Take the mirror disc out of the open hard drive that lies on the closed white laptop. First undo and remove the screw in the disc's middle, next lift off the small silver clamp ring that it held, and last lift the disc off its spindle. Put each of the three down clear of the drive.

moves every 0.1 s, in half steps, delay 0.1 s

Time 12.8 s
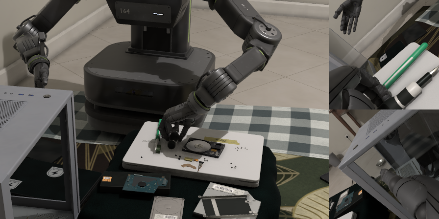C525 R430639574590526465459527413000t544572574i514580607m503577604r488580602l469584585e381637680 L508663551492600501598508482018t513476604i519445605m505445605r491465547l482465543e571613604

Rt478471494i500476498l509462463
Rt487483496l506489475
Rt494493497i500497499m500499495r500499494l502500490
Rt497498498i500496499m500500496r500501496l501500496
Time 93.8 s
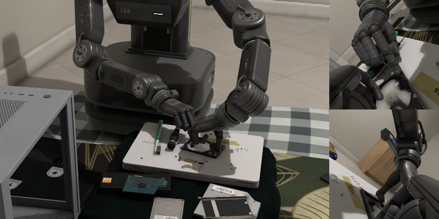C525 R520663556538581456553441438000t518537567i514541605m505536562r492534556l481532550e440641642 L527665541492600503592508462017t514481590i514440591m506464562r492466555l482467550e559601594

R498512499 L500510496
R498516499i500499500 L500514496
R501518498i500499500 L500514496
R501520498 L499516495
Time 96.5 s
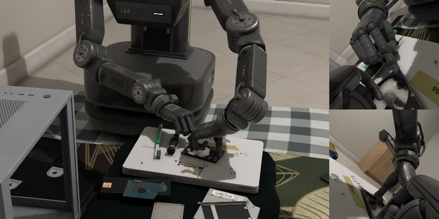C525 R520667556539581455552441439000t518537567i514542605m505536562r492534556l481532550e440641642 L527669541492600503592508462017t514481590i514440591m506464562r492466555l482467550e555604594

R501508498
hold
hold
Ri500497499
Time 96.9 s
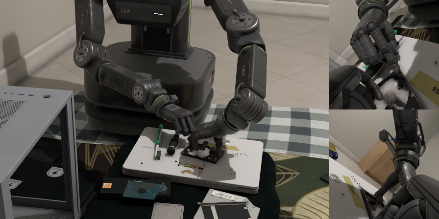C525 R520667556539581455552441439000t518537567i514540605m505536562r492534556l481532550e440641642 L527670541492600503592508462017t514481590i514440591m506464562r492466555l482467550e555604594

hold
hold
hold
L499508495
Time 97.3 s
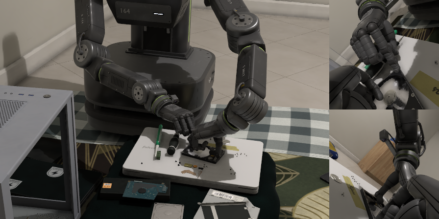C525 R520667556538581455552441439000t518537567i514540605m505536562r492534556l481532550e440641642 L527670541492600503592508462017t514481590i514440591m506464562r492466555l482467550e555604594

L499510495
L499512495
L499512493
hold
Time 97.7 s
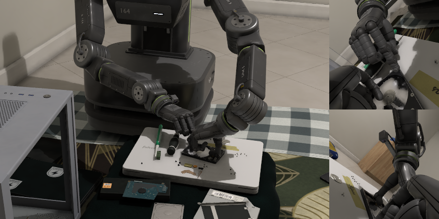C525 R520667556538581455553441439000t518537567i514540605m505536562r492534556l481532550e440641642 L527670541492600503592508462017t514481590i514440591m506464562r492466555l482467550e554604594

L499510493t500500501
Lt500501501
L498508496
hold
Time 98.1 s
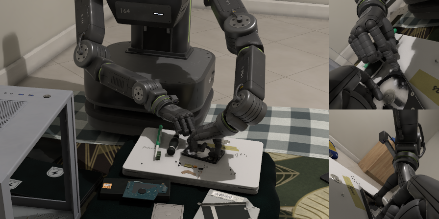C525 R520668556538581455553441439000t518537567i514540605m505536562r492534556l481532550e440641642 L527671541493600503592508462016t514481591i514440591m506464562r492466555l482467550e554604594

L498506496
hold
hold
L500506496
hold
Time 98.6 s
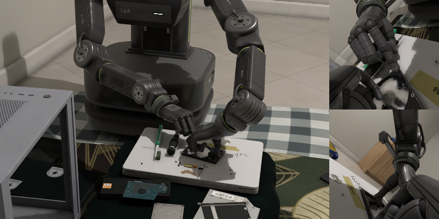C525 R520668556538581455553441439000t518537567i514540605m505536562r492534556l481532550e440641642 L527671541492600503592508462017t514481591i514440591m506464562r492466555l482467550e554604594

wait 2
L499506495
L498506496
hold
L498506496
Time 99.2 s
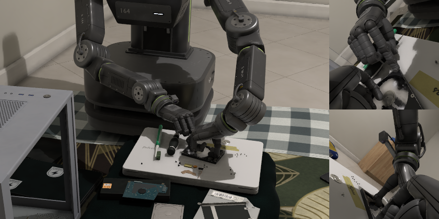C525 R520668556538581455553441439000t518537567i514540605m505536562r492534556l481532550e440641642 L527671541492600503592508462017t514482591i514440591m506464562r492466555l482467550e555604594

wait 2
Lt500499499
hold
Ri500498499
Lt501499500
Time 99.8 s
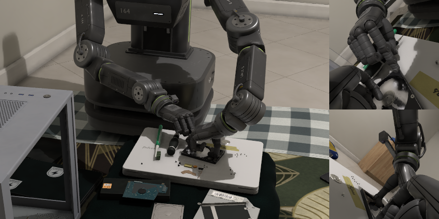C525 R520668556538581455553441439000t518537567i515540604m505536562r492534556l481532550e440641642 L526671541492600503592508462017t513481590i514440591m506464562r492466555l482467550e555604594

Ri500499499
L499504495
L499502495
hold
L499500497
L499498497
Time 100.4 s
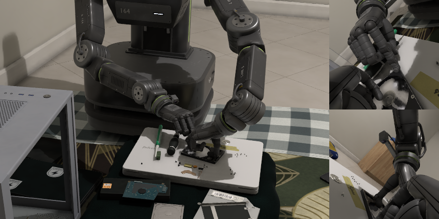C525 R520668556538581455553441439000t518537567i515538604m505536562r492534556l481532550e440641642 L526671541492600503592508462017t514482591i514440591m506464562r492466555l482467550e556604594

Ri500501500
L500498496
hold
Ri500502500
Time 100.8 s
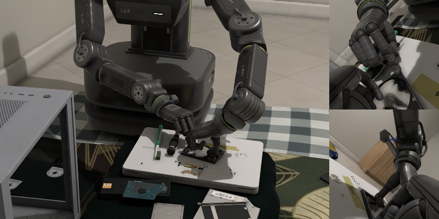C525 R520667556538581455553441439000t518537567i515539604m505536562r492534556l481532550e440641642 L526670542492600503592508462017t514481590i514440591m506464562r492466555l482467550e557603595

hold
Ri499502500
Ri499503500
Ri499503501
Ri499504501 Lt500498500i500502500
Ri499504501 L503504495497506501500l500500499
L507504495494512503500
Ri499504501 L510504494491516504500i500502500
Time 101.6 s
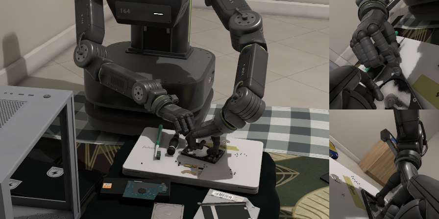C525 R520668556538581455553441439000t518537567i514541605m505536562r492534556l481532550e440641642 L526669541492600503591508460014t514479590i514442591m506464562r492466555l482467550e557603595

L513506494489518503500t500496499i501504499m500500498r500500498l501500498
Ri499504501 L508508493t500501500i500501500m499500500r499500500l501500500
Ri499504501 L506510494t500501500i500499500m500500501l500500501
L501510494498502499500r500500501
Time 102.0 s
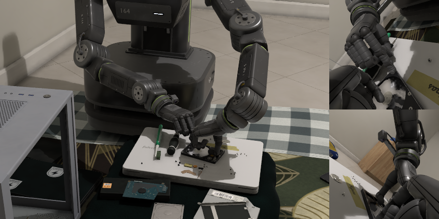C525 R520668556538581455553441439000t518537567i514541605m505536562r492534556l481532550e440641642 L528670541490599498588508452012t514478590i515444591m505464561r492467555l482467549e557603595

L500510496
Ri499504500
hold
hold
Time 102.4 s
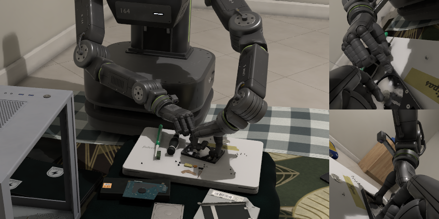C525 R520668556538581455553441439000t518537567i514542605m505536562r492534556l481532550e440641642 L528670541490599497587507452013t514479590i514443591m506464562r492466555l482467550e557603595

hold
Ri499504501 L499506493
L499508495
L498506496
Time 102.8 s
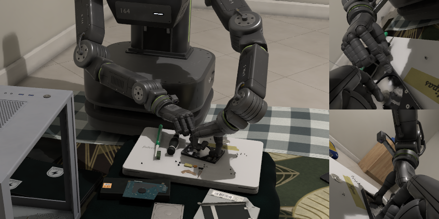C525 R520668556538581455553441439000t518537567i514543605m505536562r492534556l481532550e440641642 L528670541490600497587507452013t514479590i514442591m506464562r492466555l482467550e557603595

L498506496
Ri500502500 L498506496
L495506497e516482500
hold
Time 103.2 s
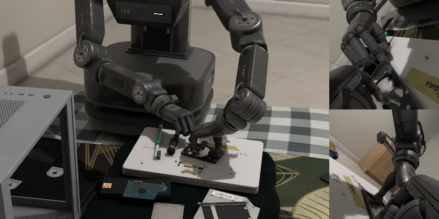C525 R520668556538581455553441439000t518537567i514542605m505536562r492534556l481532550e440641642 L527671541490600497587507452013t514479590i514443591m506464562r492466555l482467550e557603595

Ri500502500 L498504496
hold
Ri499502500
hold
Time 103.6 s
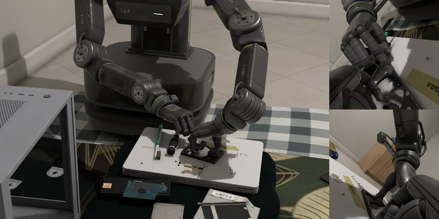C525 R520668556538581455553441439000t518537567i514542605m505536562r492534556l481532550e440641642 L527671541490599497587507452014t514479590i514443591m506464562r492466555l482467550e557602594

Ri499503500
Ri499503500
L500504496499500497500t500498500i500501500
L499504497499500495500t500496499i500503499m500500498r500500499l500500499
L499504497495500493500t500495499i500504499m500500497r500500497l501500498
L499504497494500490500
L499504497494500490500t500496499i500502500m500500497r500500498l501500498
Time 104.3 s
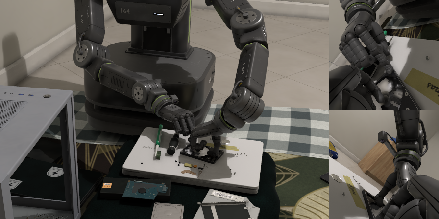C525 R520668556538581455553441439000t518537567i514542605m505536562r492534556l481532550e440641642 L527671542494600495588503452010t514477590i515446590m506463560r492466553l482467548e559601595

L499502497495500488500t501500499i500498501m500500503r500500502l500500502
L497502498494500490500t501500500r500500502l500500502
Ri499504500 L497504498495500488500
Ri499504500 L499504497494500490500r500500501
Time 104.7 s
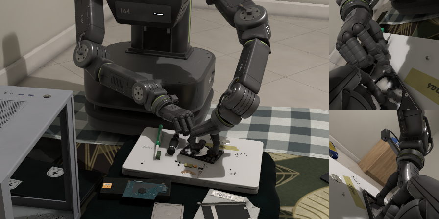C525 R520668556538581455553441439000t518537567i514542605m505536562r492534556l481532550e440641642 L527670542500600492588496452010t515477590i515445591m506464562r492467554l482467550e562598595

L499504497495500488500i499499501
L499504497496500491500
hold
hold
